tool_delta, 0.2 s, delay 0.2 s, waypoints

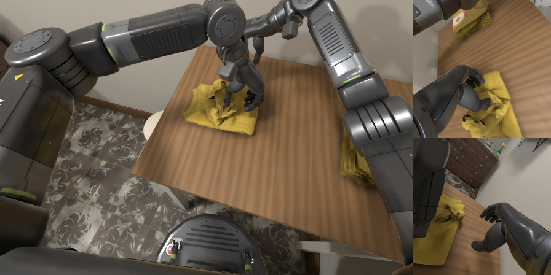R 99 376 490, -12 99 5, -92 -13 38, 65, tips 15 7 124, 21 87 126, 4 87 125, -13 88 122, -28 89 109. L 79 396 325, -24 97 1, -97 -24 5, 41, tips 15 -20 124, 21 -75 125, 4 -77 125, -13 -76 121, -28 -78 109. Base. Camera 478, -2 87 49, 100 2 0

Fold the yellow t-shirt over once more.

R496500500499500500502t500499500i500501500m500501500r500501500l500501500 L495499510497501494501t500502500i500499500m500500500r500500500l500500500 B500500501
